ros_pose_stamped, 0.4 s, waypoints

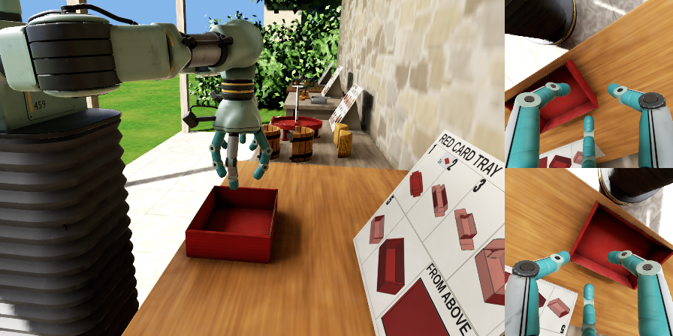R 551 -94 954, 0 0 -100, 1 100 0, 65, tips 0 -41 147, 35 20 147, -35 20 147. L 512 155 956, 0 0 -100, 0 100 0, 65, tips 0 40 147, 35 -20 146, -35 -20 147. Base. Camera 666 -746 1187, -13 94 -31, 99 14 1
right_pose: {position: {x: 0.5507, y: -0.0945, z: 0.9541}, orientation: {x: 0.005, y: 1.000, z: 0.001, w: 0.002}}
right_gripper: {position: 0.0649}
right_thumb: {thumb_x: 0.0000, thumb_y: -0.0406, thumb_z: 0.1471}
right_index: {index_x: 0.0349, index_y: 0.0200, index_z: 0.1468}
right_middle: {middle_x: -0.0351, middle_y: 0.0203, middle_z: 0.1467}
left_pose: {position: {x: 0.5122, y: 0.1553, z: 0.9558}, orientation: {x: -0.001, y: -1.000, z: 0.002, w: 0.002}}
left_gripper: {position: 0.0645}
left_thumb: {thumb_x: 0.0000, thumb_y: 0.0402, thumb_z: 0.1468}
left_index: {index_x: 0.0349, index_y: -0.0199, index_z: 0.1464}
left_middle: {middle_x: -0.0350, middle_y: -0.0202, middle_z: 0.1466}
base: {forward: 0.0000, left: 0.0000, turn_left: 0.000}

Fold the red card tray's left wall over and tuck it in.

finished: true
